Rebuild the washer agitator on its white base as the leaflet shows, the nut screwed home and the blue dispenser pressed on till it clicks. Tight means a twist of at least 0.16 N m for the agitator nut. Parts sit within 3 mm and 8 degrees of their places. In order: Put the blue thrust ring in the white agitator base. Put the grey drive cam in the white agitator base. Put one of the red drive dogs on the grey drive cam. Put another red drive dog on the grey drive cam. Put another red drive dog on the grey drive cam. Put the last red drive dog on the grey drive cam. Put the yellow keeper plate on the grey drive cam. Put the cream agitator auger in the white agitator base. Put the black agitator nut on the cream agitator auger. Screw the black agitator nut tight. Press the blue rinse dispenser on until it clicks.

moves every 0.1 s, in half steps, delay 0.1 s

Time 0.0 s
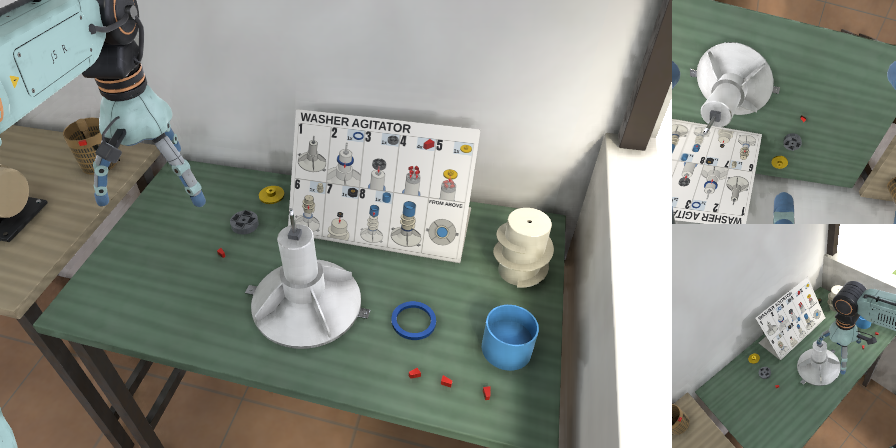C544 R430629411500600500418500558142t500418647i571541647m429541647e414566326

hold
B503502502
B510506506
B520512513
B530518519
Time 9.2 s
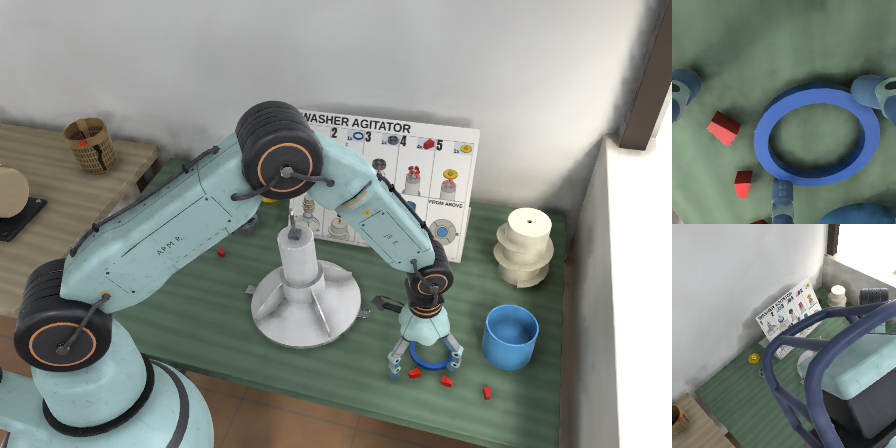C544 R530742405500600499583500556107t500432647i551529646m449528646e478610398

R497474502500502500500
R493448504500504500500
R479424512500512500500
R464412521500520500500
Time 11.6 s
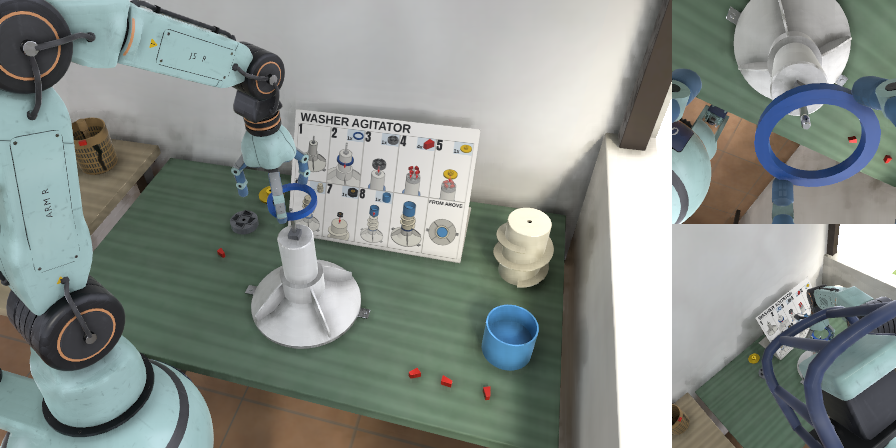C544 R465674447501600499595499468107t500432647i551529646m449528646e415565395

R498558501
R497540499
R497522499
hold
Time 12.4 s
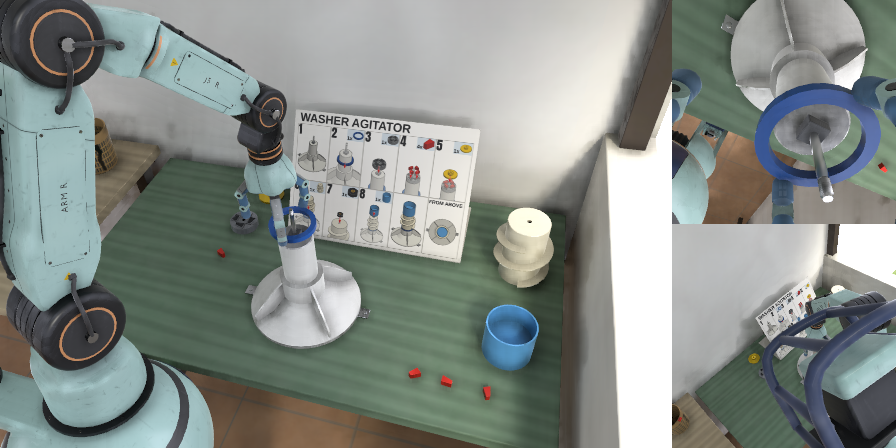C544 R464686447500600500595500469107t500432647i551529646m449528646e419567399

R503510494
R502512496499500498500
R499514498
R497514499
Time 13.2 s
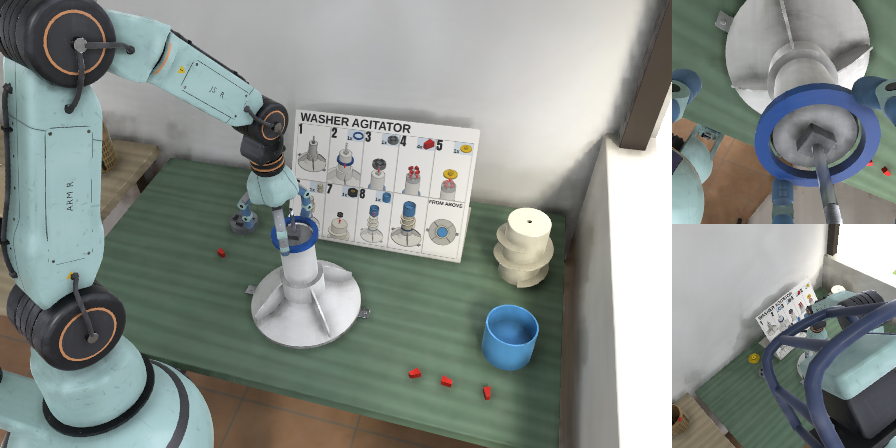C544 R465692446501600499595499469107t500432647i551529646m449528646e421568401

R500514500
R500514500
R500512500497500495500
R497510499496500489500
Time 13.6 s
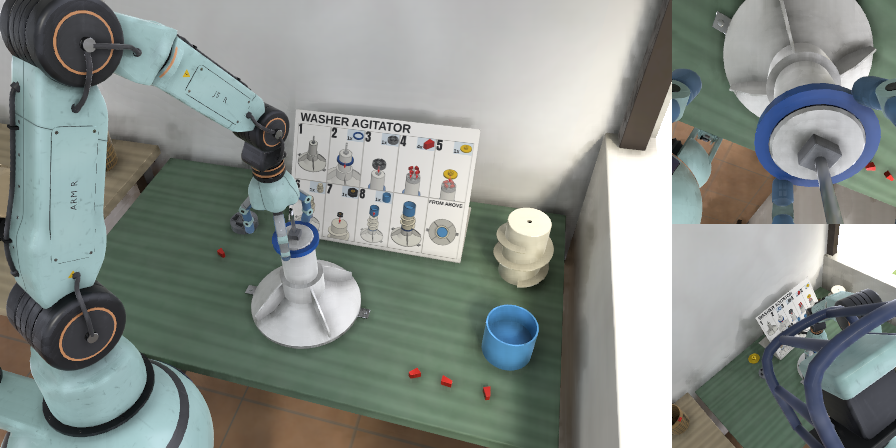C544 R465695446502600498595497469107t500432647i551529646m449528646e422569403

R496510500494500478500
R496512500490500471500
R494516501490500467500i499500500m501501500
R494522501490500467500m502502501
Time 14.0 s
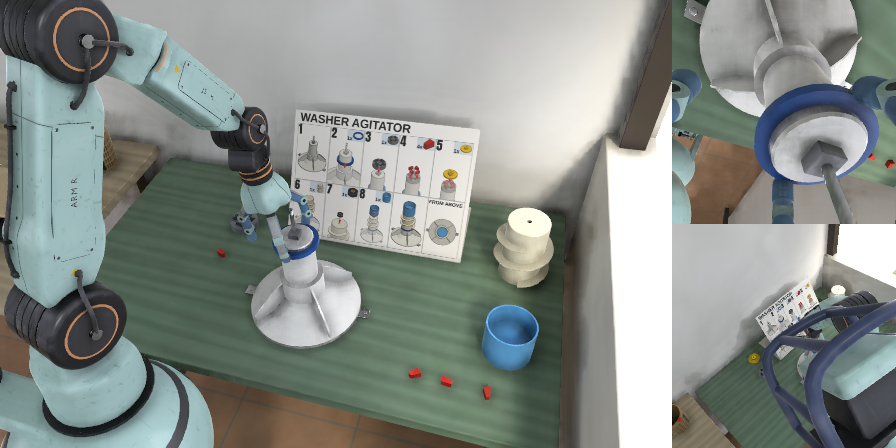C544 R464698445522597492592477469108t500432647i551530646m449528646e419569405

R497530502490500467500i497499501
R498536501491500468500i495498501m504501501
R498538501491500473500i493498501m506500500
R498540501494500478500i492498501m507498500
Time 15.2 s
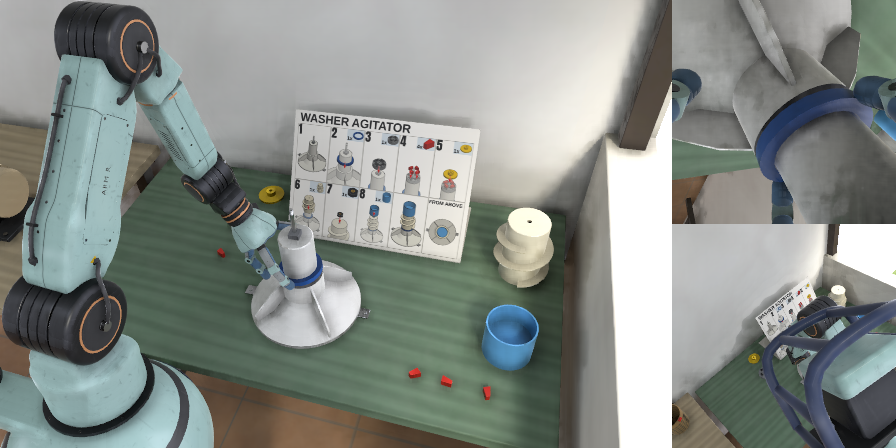C544 R465721446551584483580446474108t500432647i552530645m449527646e422585430

R498506501i493496502m508498501
hold
hold
hold
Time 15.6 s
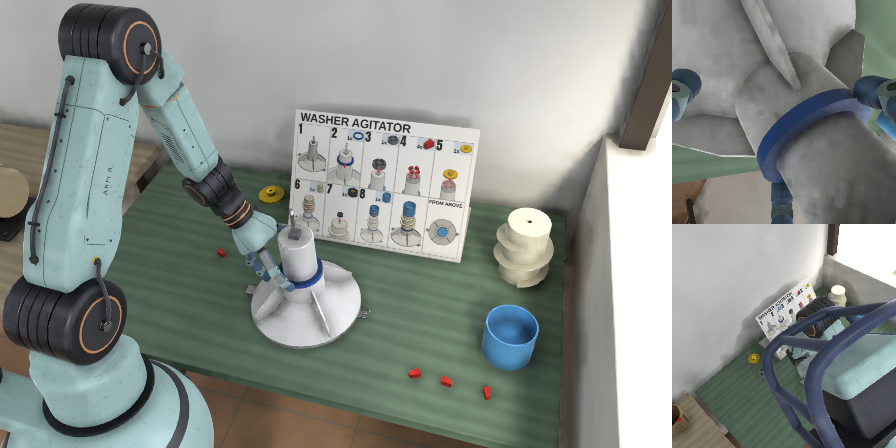C544 R465721446551584483580446474108t500432647i551529647m449527646e422586431

Ri499500500m501501500
R498500501m500501500
R490498503502500503500t500499500i501501500m499500500
R481492507502500508500t500496500i503502500m498501500
R460482511505500516500t500494500i504503500m496502500
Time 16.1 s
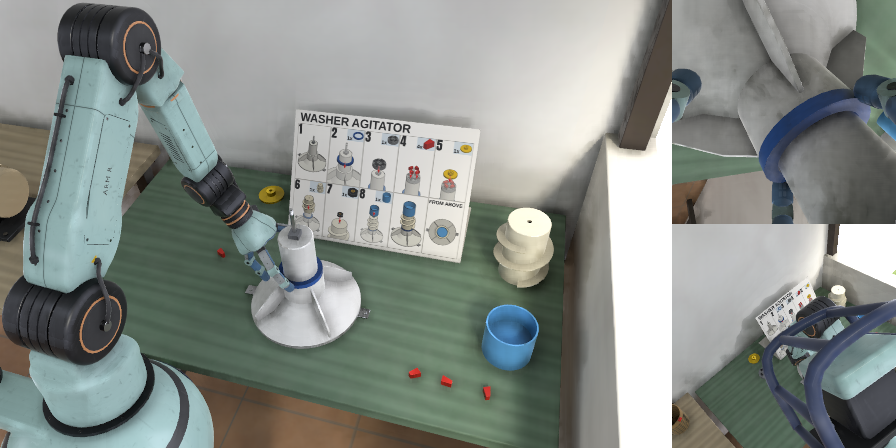C544 R463721446549585483581448473110t500431647i552530647m447528646e421585430

R441472518507500524500t500499500i507504500m492505500
R439462519509500527500t500502500i505503500m494505500
R444460523509500532500t500504500
R448470537509500532500
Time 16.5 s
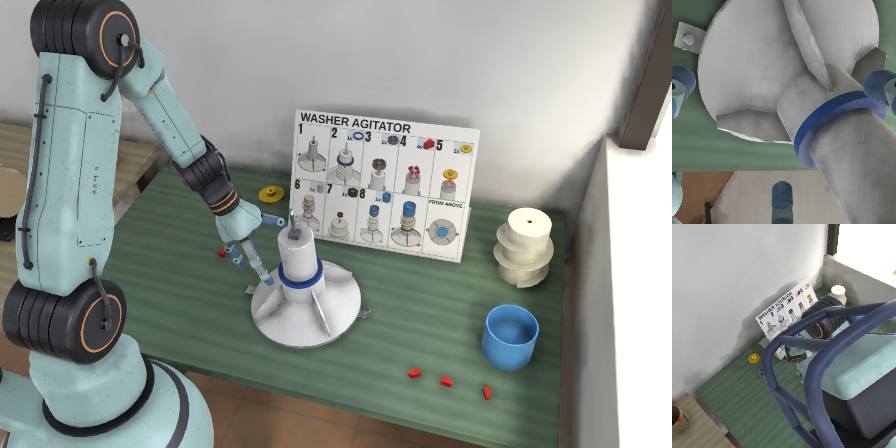C544 R451714450534593489589464471121t500429647i559534647m441533647e417577420

R453484555509502527500m500501500
R465506571508502521500t500501500
R473524585505500516500
R477534592503500512500
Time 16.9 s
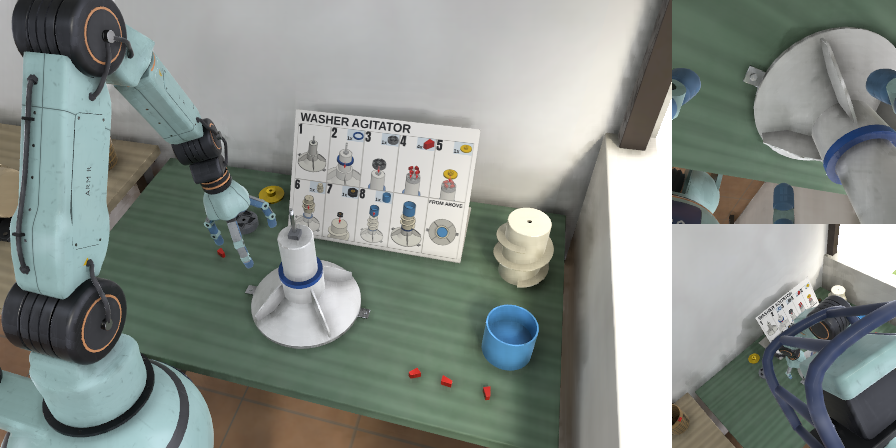C544 R441713463517598494593482469121t500431647i559534647m441534647e417579424

R478536594503500510500
R479536591504500511500
R479536591505500513500
R478534594506500510500
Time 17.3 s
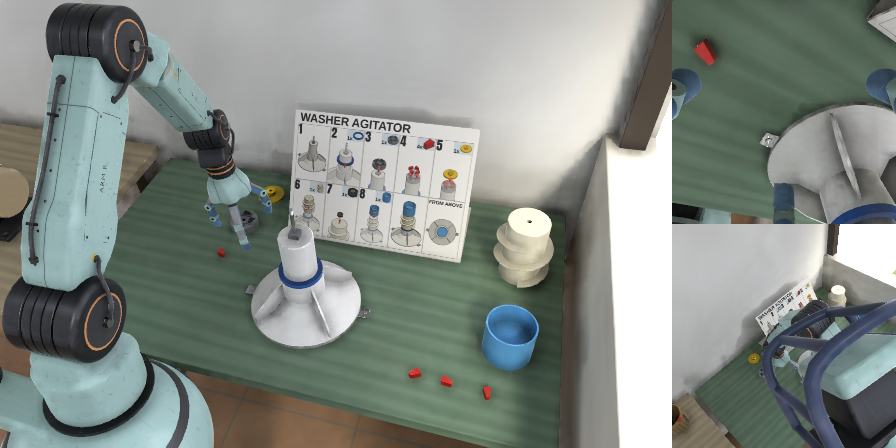C544 R436721484509600496594490468121t500432647i559534647m441534647e418591437

R478534594506500510500
R480532585505500509500
R482530577504500507500
R485522557503500505500
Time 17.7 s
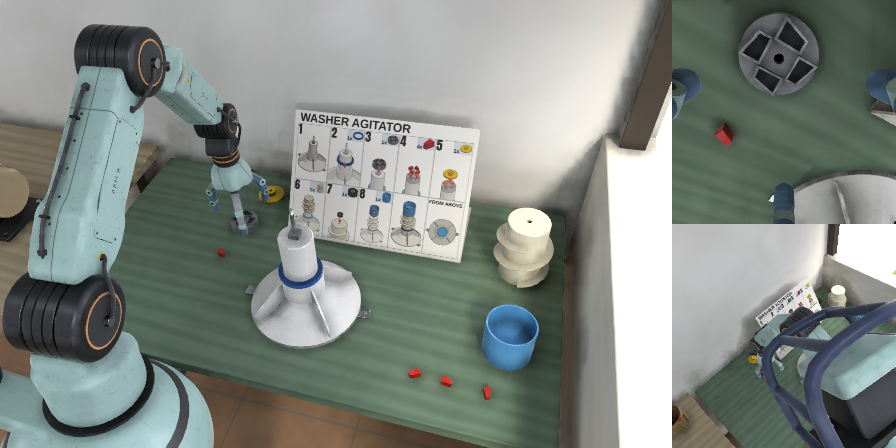C544 R432728504502600498595497468121t500432647i559534647m441534647e418603447

R490514538
R497506518
R500502504503500501500
R500500500
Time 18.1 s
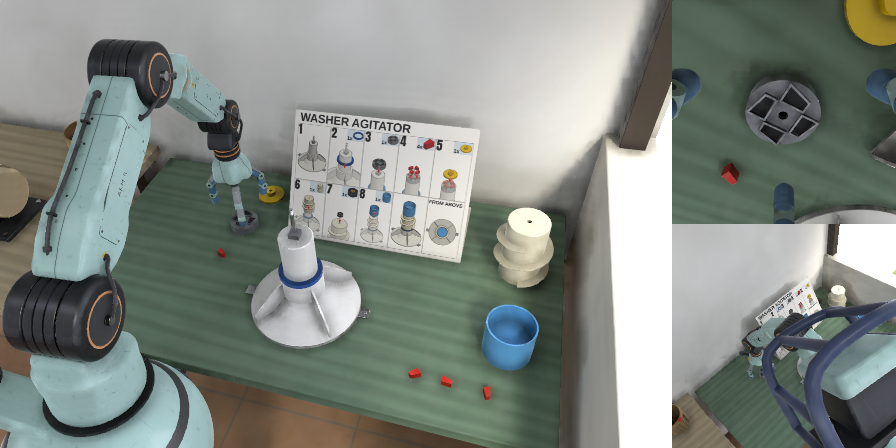C544 R430730511500600499595499468121t500432647i559534647m441534647e418607450

hold
hold
hold
R502512492t500512500i490494500m511494500
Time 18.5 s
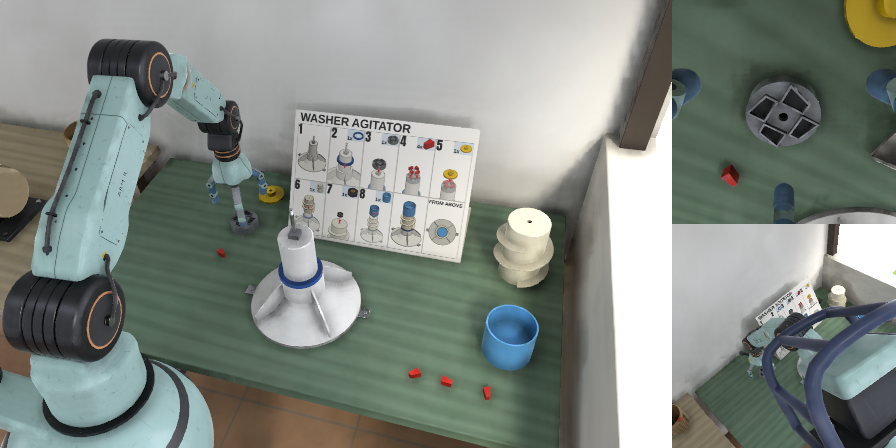C544 R430730511500600500595500468121t500432647i559534647m441534647e418607449

R503524485
R503530485t500510500i490494500m510494500
R502528487t500505500i496498500
R502528492t500495500i497498500m504498500
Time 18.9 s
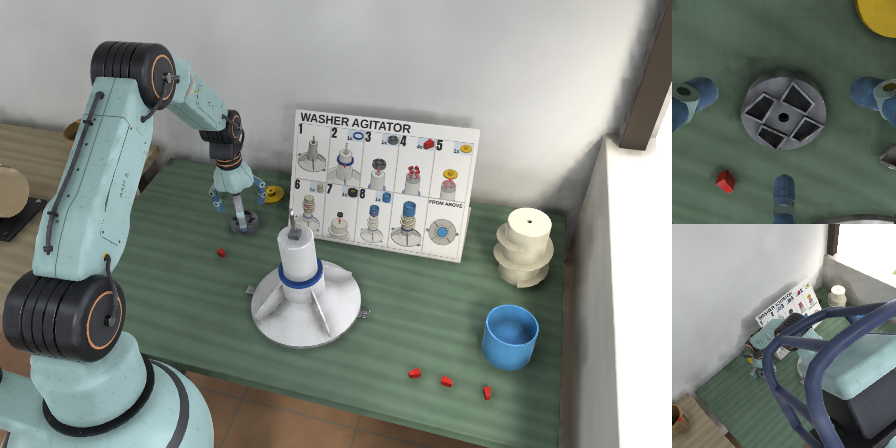C544 R430736508500600500595500468096t500444647i549528647m452528647e418609450

R500526496t500504500i486492499m514492499
R500520500t500501500i499500500m501500500
R501516502t500505500i496498500m503498500
R500512500t500501500i506504500m493504500
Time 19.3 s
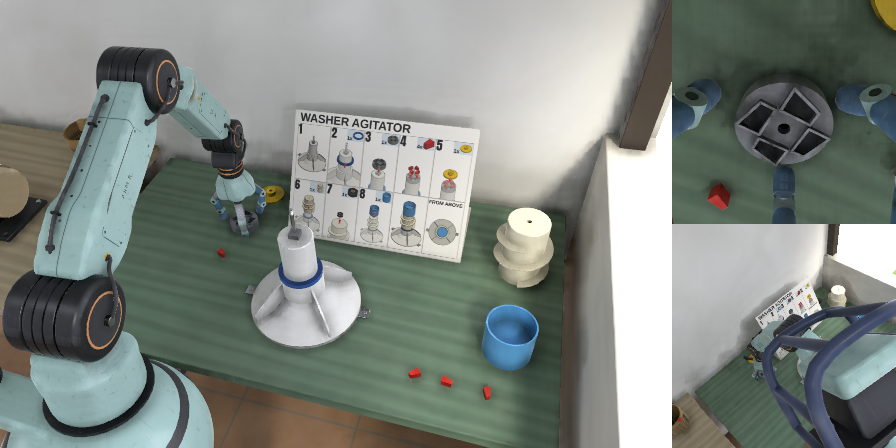C544 R431741507500600500595500468087t500445647i543525647m457525647e419612452

hold
hold
Ri502501500m498501500
Rt500506500i495497500m506497500
Rt500512500i490494500m511494500
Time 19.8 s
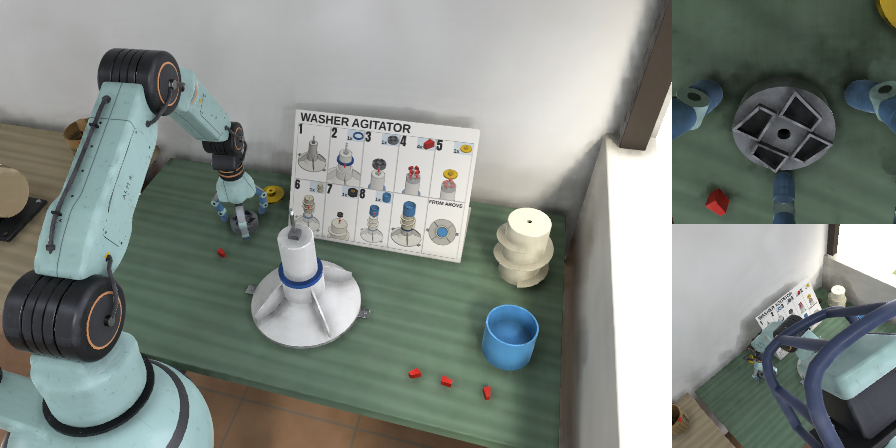C544 R431742507500600500595500468093t500446647i547527647m453527646e419612452

Ri490494500m511494500
Rt500511500i490494500m509494500
Rt500506499i492495499m508495499
Rt500504500i497498500m503498500
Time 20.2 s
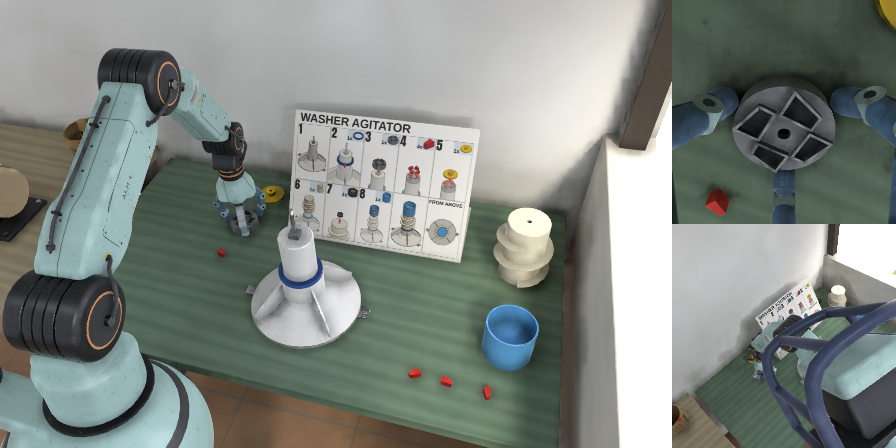C544 R431742507500600500595500468067t500459647i536521647m464521646e419612452

Rt500507498i492495498m508496498
Rt500515496i483490495m517491495
R502496499t500519495i477486492m523487493
R502476496t500517496i479487493m520488494
R506452490t500515496i481488494m517489495
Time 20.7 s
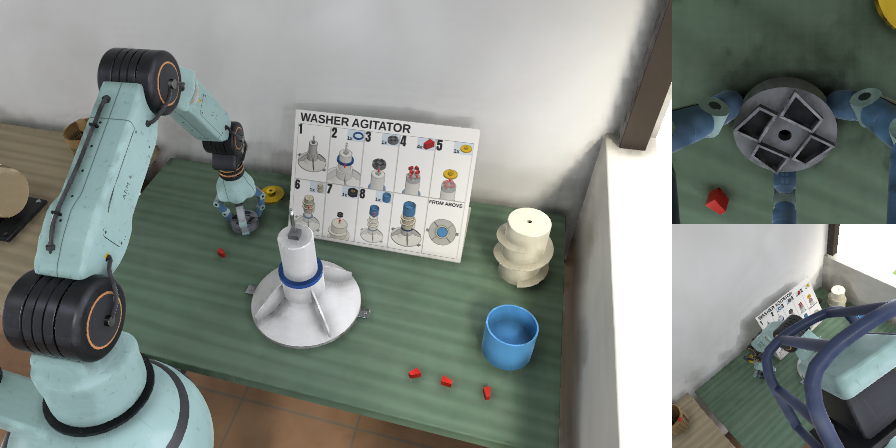C544 R431740507500600500595500468062t500461646i535520646m467520646e419611451

R517432469t500513497i483490495m514491496
R530422448498500501500t500512497i484490496m513492496
R534418439i485491496
R534420439t500511498i486491497m512493497
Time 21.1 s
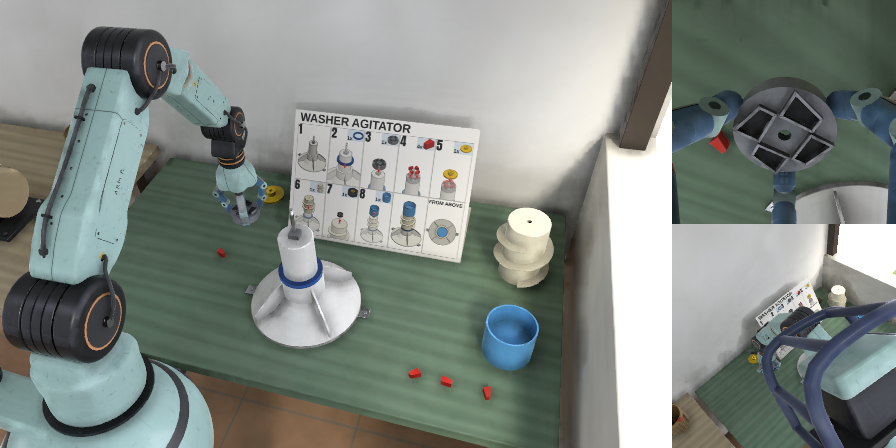C544 R436723497500600500595500468063t500460646i535520646m467520646e420596441

R535418438
R536420439i487491497
R538420438m511493497
R538420438498498501500
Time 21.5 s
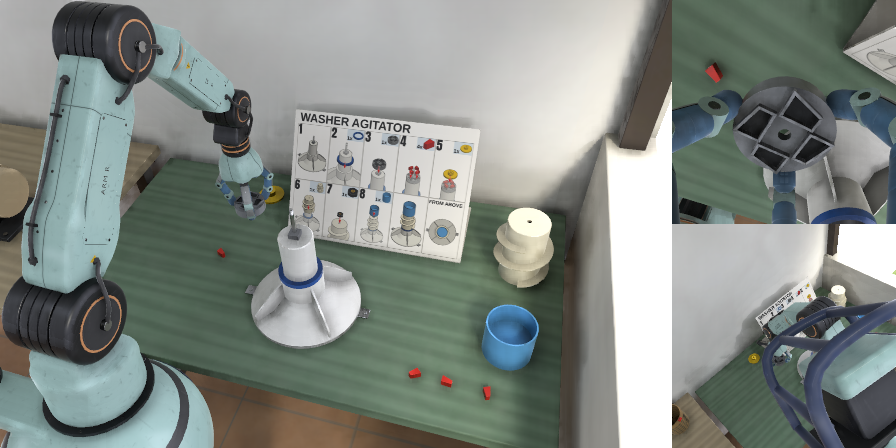C544 R444706483500600500595500468063t500460647i535520647m467520646e421582426

R540420442t500510497
R540418442
R541418444
R542418445
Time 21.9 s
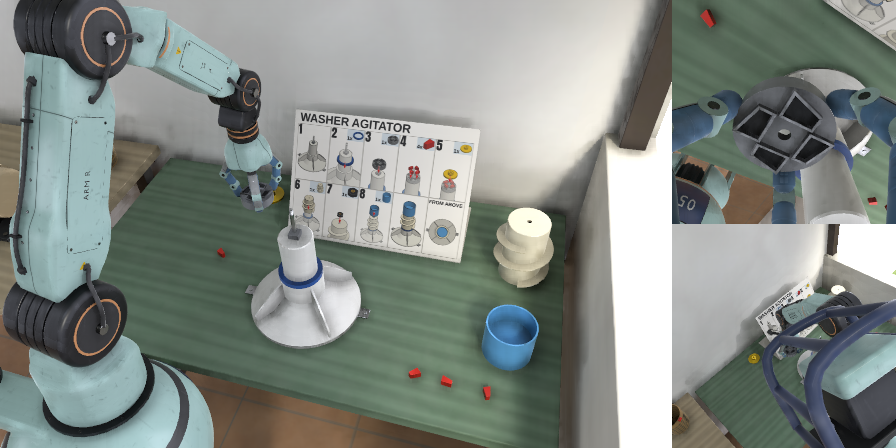C544 R452688471499600501595501469063t500460646i535520647m467519646e419572410

R544420444t500512498i485491496m513492497
R547420442t500513497i484490495m514492496
R550426439
R551438436
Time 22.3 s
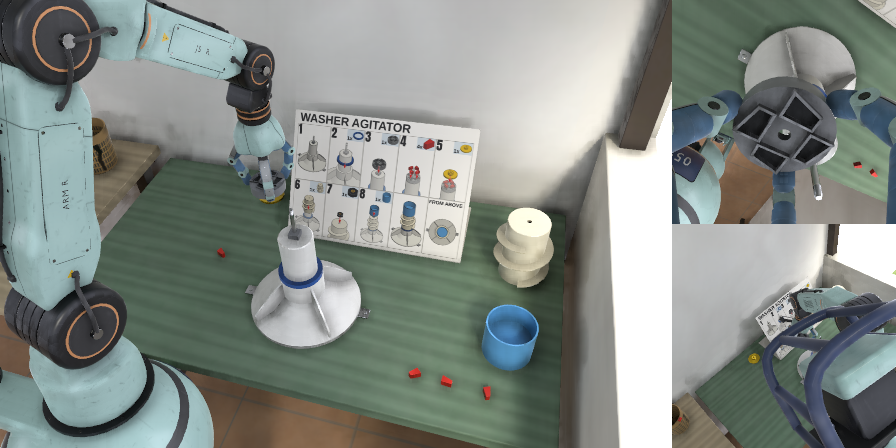C544 R462671458499600500595501469063t500460646i535520646m467519646e415566398

R550466431
R547496433i485491496m513493497
R533518453
R516526477
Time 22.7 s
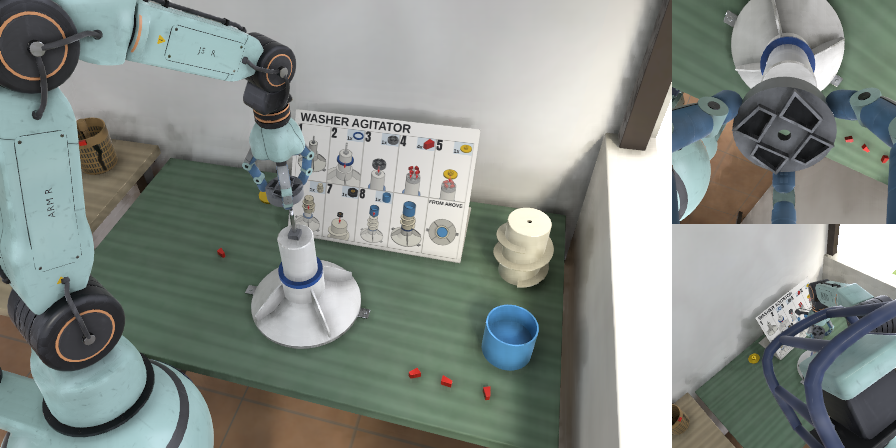C544 R471668444499600500595501469063t500460646i535520646m467519646e415564393

R505518493
Rt500511498i486490496
R502500499499498498500
hold
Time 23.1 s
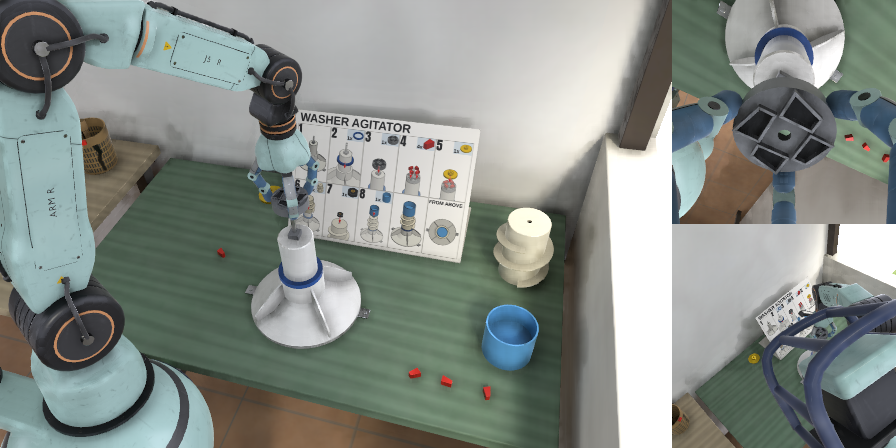C544 R472671443500600500595500470063t500460646i535520646m467519646e416565393

R500500500
R498504501
R499508498501502502500
R499510498
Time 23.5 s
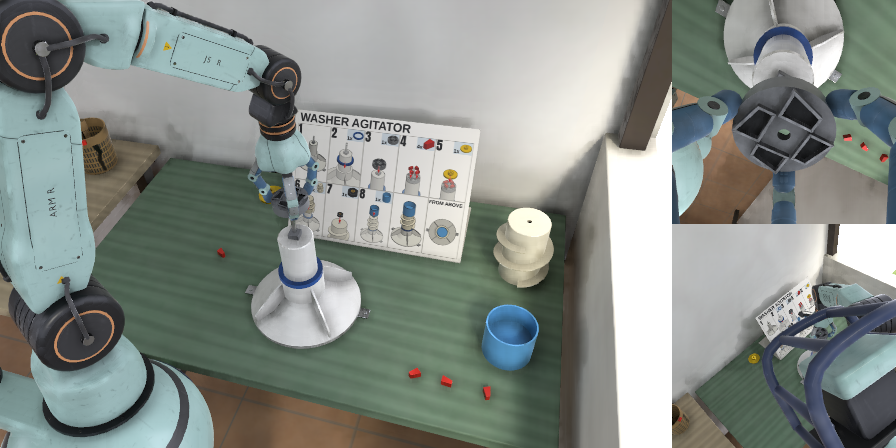C544 R472672443499600500595501469063t500460646i535520646m467519646e416565394

R499510498
R499512498
R499512498501500502500i487491497m512494497
R500510500
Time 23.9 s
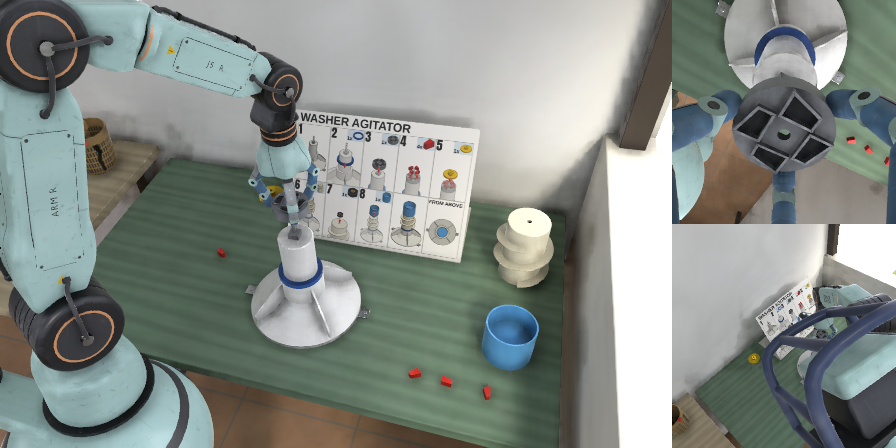C544 R471674443498600500595502469063t500460646i535520646m467519646e417565394

R500510500
R500510500
R500510500i486491496m511493497
R498510501t500511498
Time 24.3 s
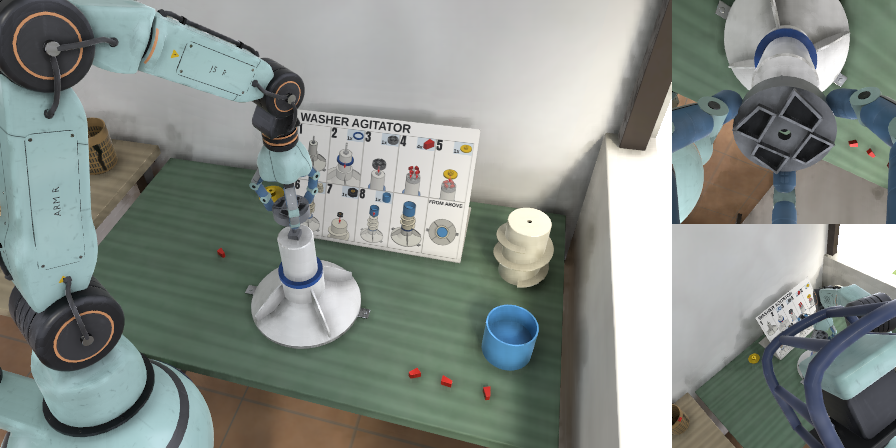C544 R472676443498600500595502469063t500460646i535520647m467520646e418566395

R498512501i487491496
R500510500
R500510500
R501506502
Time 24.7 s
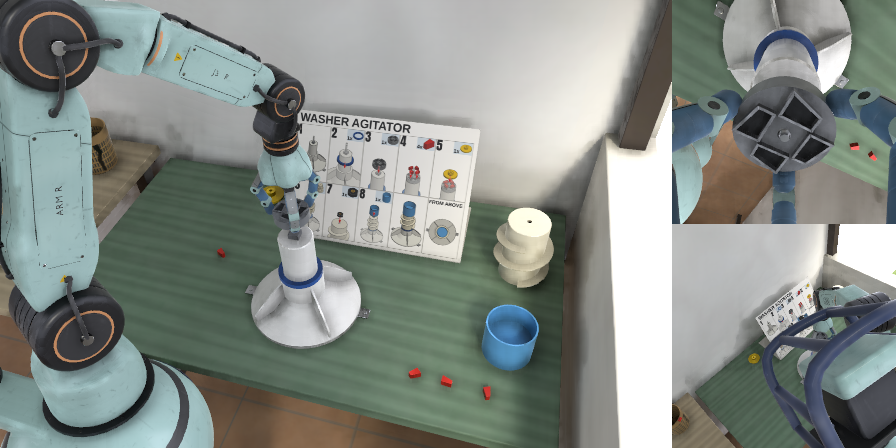C544 R471679443498600500595502469063t500460647i535520646m467519646e419566396

R502502503
R501500502
R498502501
R496502498
R497500495
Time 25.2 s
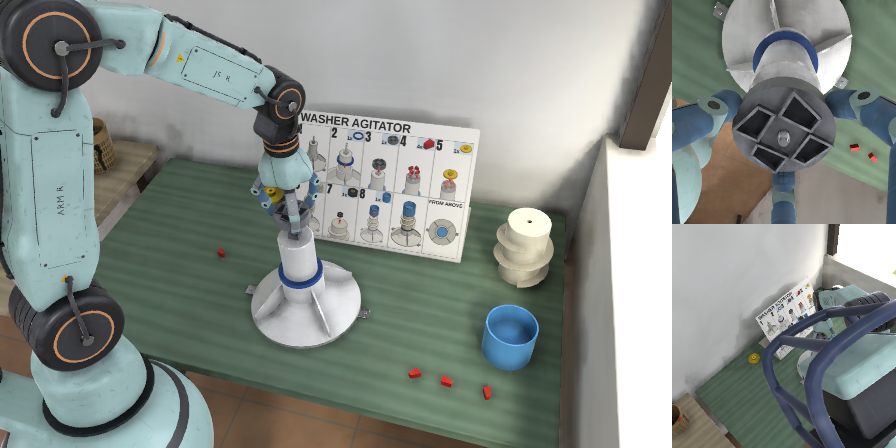C544 R471679443498600500595502469063t500460647i535520646m467519646e419566396

R500500496
R502500496
R503500498
R504500502
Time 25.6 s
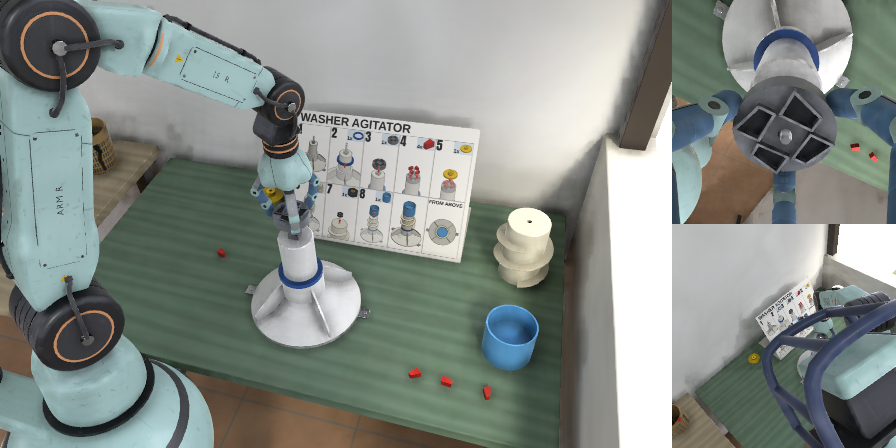C544 R471679443498600500595502469063t500460647i536519646m468519646e419566396

Rt500510498i487493497m509494498
R500500504
R499502503
R499504498
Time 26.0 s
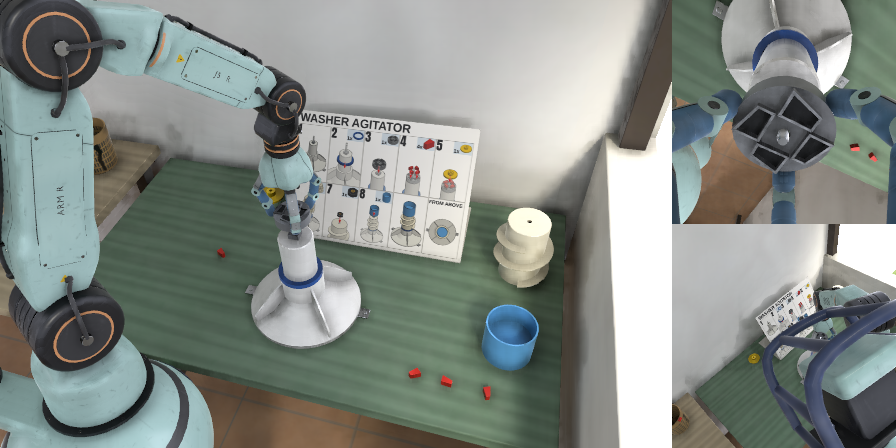C544 R472679443498600500595502469063t500460647i535520646m466519646e419566397

R499506498
R499508498
R498510501
R500512500
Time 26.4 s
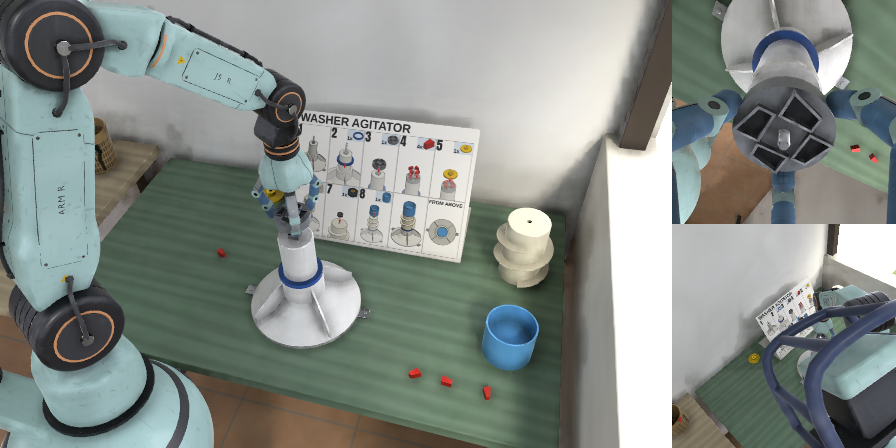C544 R471681443498600500595502469063t500460647i535520646m466519646e420567397

R500512500i488492497
R500510500
R500510500
R500510500
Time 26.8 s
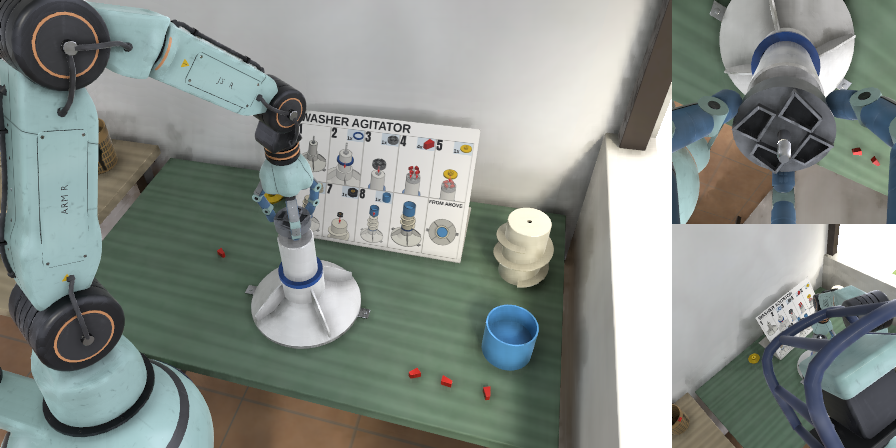C544 R471684443498600500595502469063t500460647i535520646m466519646e421567398

R500510500
R500510500
R499510498
R499510498
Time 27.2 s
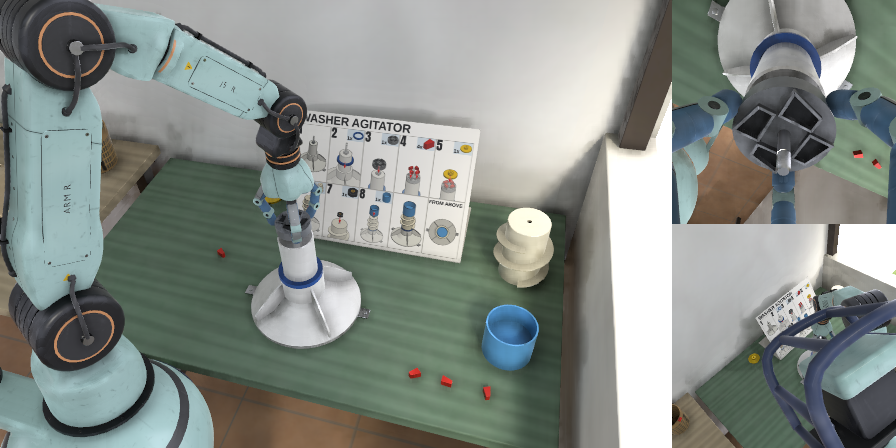C544 R471686443498600500595502469063t500460647i535520646m466519646e422568399

R500510500
R500512500
R500512500
R500510500
